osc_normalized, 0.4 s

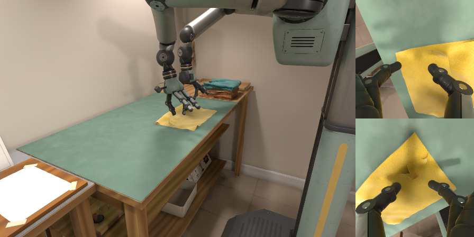R 534 -113 891, -9 0 -100, -59 -80 6, 48, tips 0 -34 145, 23 103 129, 0 32 146, -23 102 129. L 475 107 893, -28 4 -96, 92 -29 -28, 47, tips 0 33 145, 23 -103 129, 0 -32 146, -23 -100 132. Base. Camera 41 884 1207, 46 -81 -36, -87 -49 -1

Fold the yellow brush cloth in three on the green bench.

[-0.014, 0.014, 0.019, 0.006, -0.066, 0.198, 0.39, 0.000, 0.016, -0.007, 0.000, -0.001, 0.005, 0.000, -0.034, -0.008, 0.000, -0.002, 0.008, 0.072, -0.045, 0.010, -0.091, -0.186, -0.385, 0.51, 0.000, -0.043, -0.013, 0.000, 0.010, 0.012, 0.000, 0.067, -0.015, 0.000, 0.008, 0.007, 0.000, 0.000, 0.000]
